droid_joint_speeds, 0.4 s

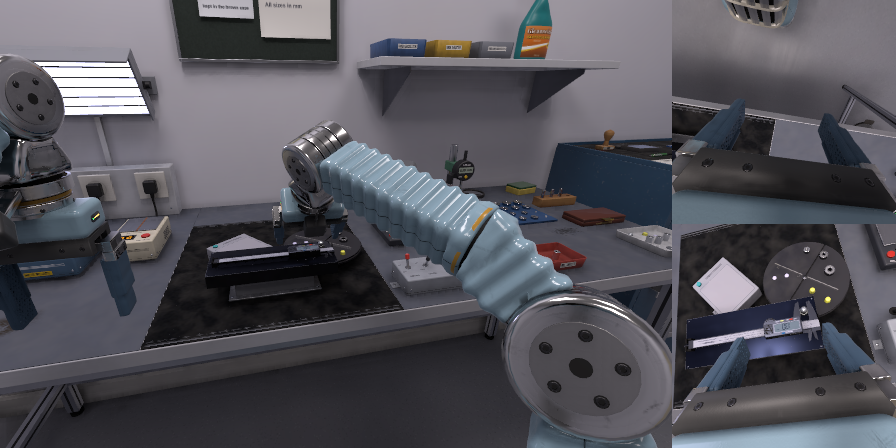R joints -18 22 20 67 -47 70 -144, 610 -91 939, 65 0 -76, 0 -100 0, 93. L joints -25 12 0 60 -20 115 17, 425 203 959, 0 0 -100, 0 100 0, 94. Torso joints 255. Camera 63 -20 1194, 89 -21 -40, -22 -97 0

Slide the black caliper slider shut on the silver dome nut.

[-0.04, -0.16, 0.03, 0.14, 0.02, 0.07, 0.06, 0.00, 0.00, 0.00, 0.00, 0.00, 0.00, 0.00, 0.00, 0.00, 0.000]
